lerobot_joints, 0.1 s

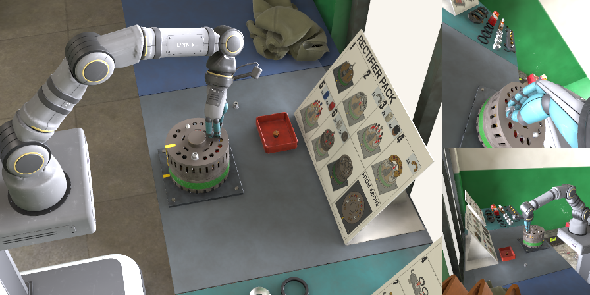R joints -14 38 -3 69 -24 99 136, 497 9 130, 0 0 -100, -54 -84 0, 3, tips 13 31 104, 20 47 105, 6 47 105. Torso joints 495. Base. Camera 315 -1001 1279, 12 64 -76, 98 -21 -2
{"j1.pos": -14.0, "j2.pos": 38.4, "j3.pos": -3.2, "j4.pos": 69.3, "j5.pos": -23.9, "j6.pos": 98.9, "j7.pos": 135.7, "grip.pos": 4, "thumb_x.pos": 12.6, "thumb_y.pos": 31.4, "thumb_z.pos": 104.5, "index_x.pos": 20.3, "index_y.pos": 47.4, "index_z.pos": 105.1, "middle_x.pos": 5.6, "middle_y.pos": 46.9, "middle_z.pos": 105.0, "t1.pos": 495.2, "forward.pos": 0.0, "left.pos": 0.0, "turn_left.pos": 0.0}

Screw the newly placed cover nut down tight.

{"j1.pos": -12.9, "j2.pos": 43.1, "j3.pos": -4.7, "j4.pos": 61.9, "j5.pos": -18.1, "j6.pos": 105.4, "j7.pos": 144.0, "grip.pos": 2, "thumb_x.pos": 12.6, "thumb_y.pos": 33.4, "thumb_z.pos": 104.5, "index_x.pos": 20.0, "index_y.pos": 47.1, "index_z.pos": 105.0, "middle_x.pos": 4.7, "middle_y.pos": 47.4, "middle_z.pos": 104.9, "t1.pos": 495.1, "forward.pos": 0.0, "left.pos": 0.0, "turn_left.pos": 0.0}
